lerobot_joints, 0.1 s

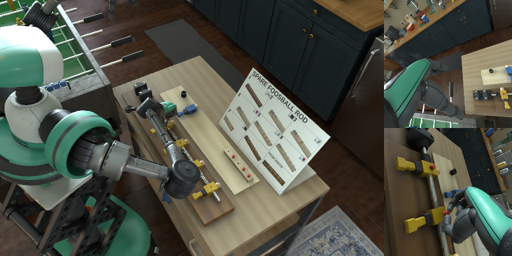R joints 55 59 -67 130 27 -73 44, 459 -163 848, 12 -23 -97, 93 37 3, 1, tips 17 35 105, 19 56 107, 6 45 62, -10 43 56, -22 42 50. L joints 113 21 -53 86 65 -115 53, 509 65 1270, 0 0 -100, -100 0 0, 96, tips 15 12 123, 21 -106 124, 4 -106 125, -13 -107 122, -28 -104 102. Torso joints 233. Base. Camera -204 -790 1890, 51 39 -77, 60 -80 0
{"right_j1.pos": 54.8, "right_j2.pos": 59.2, "right_j3.pos": -66.8, "right_j4.pos": 129.5, "right_j5.pos": 27.3, "right_j6.pos": -73.3, "right_j7.pos": 43.7, "right_grip.pos": 1, "right_thumb_x.pos": 17.5, "right_thumb_y.pos": 35.1, "right_thumb_z.pos": 105.3, "right_index_x.pos": 18.8, "right_index_y.pos": 56.4, "right_index_z.pos": 107.5, "right_middle_x.pos": 6.2, "right_middle_y.pos": 45.4, "right_middle_z.pos": 62.3, "right_ring_x.pos": -9.9, "right_ring_y.pos": 43.0, "right_ring_z.pos": 55.7, "right_little_x.pos": -21.9, "right_little_y.pos": 42.1, "right_little_z.pos": 50.5, "left_j1.pos": 112.9, "left_j2.pos": 21.2, "left_j3.pos": -53.3, "left_j4.pos": 86.1, "left_j5.pos": 65.2, "left_j6.pos": -114.7, "left_j7.pos": 52.8, "left_grip.pos": 100, "left_thumb_x.pos": 15.1, "left_thumb_y.pos": 12.0, "left_thumb_z.pos": 123.1, "left_index_x.pos": 21.1, "left_index_y.pos": -105.7, "left_index_z.pos": 124.2, "left_middle_x.pos": 4.0, "left_middle_y.pos": -106.2, "left_middle_z.pos": 125.3, "left_ring_x.pos": -12.5, "left_ring_y.pos": -106.9, "left_ring_z.pos": 121.5, "left_little_x.pos": -28.1, "left_little_y.pos": -104.4, "left_little_z.pos": 102.2, "t1.pos": 232.7, "forward.pos": 0.0, "left.pos": 0.0, "turn_left.pos": 0.0}

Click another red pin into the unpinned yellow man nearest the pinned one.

{"right_j1.pos": 54.7, "right_j2.pos": 59.1, "right_j3.pos": -66.9, "right_j4.pos": 129.3, "right_j5.pos": 27.2, "right_j6.pos": -73.2, "right_j7.pos": 43.7, "right_grip.pos": 0, "right_thumb_x.pos": 18.8, "right_thumb_y.pos": 43.9, "right_thumb_z.pos": 101.8, "right_index_x.pos": 20.5, "right_index_y.pos": 46.8, "right_index_z.pos": 102.2, "right_middle_x.pos": 6.2, "right_middle_y.pos": 45.4, "right_middle_z.pos": 62.3, "right_ring_x.pos": -10.0, "right_ring_y.pos": 43.2, "right_ring_z.pos": 55.7, "right_little_x.pos": -21.4, "right_little_y.pos": 41.6, "right_little_z.pos": 50.7, "left_j1.pos": 112.9, "left_j2.pos": 21.1, "left_j3.pos": -53.4, "left_j4.pos": 86.0, "left_j5.pos": 65.1, "left_j6.pos": -114.7, "left_j7.pos": 52.7, "left_grip.pos": 100, "left_thumb_x.pos": 15.1, "left_thumb_y.pos": 12.0, "left_thumb_z.pos": 123.1, "left_index_x.pos": 21.1, "left_index_y.pos": -105.7, "left_index_z.pos": 124.2, "left_middle_x.pos": 4.0, "left_middle_y.pos": -106.2, "left_middle_z.pos": 125.3, "left_ring_x.pos": -12.5, "left_ring_y.pos": -106.9, "left_ring_z.pos": 121.5, "left_little_x.pos": -28.1, "left_little_y.pos": -104.4, "left_little_z.pos": 102.2, "t1.pos": 232.6, "forward.pos": 0.0, "left.pos": 0.0, "turn_left.pos": 0.0}
